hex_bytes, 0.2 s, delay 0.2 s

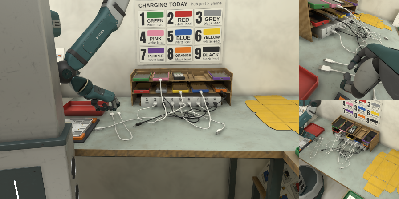R -174 319 917, -1 90 44, 100 0 2, 4, tips 18 33 107, 19 60 108, 6 43 74. Base. Camera 1178, -1 29 96, 100 3 0

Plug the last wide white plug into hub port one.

84D8678EF8307F57B2F5B800800800800800800800800800800800800
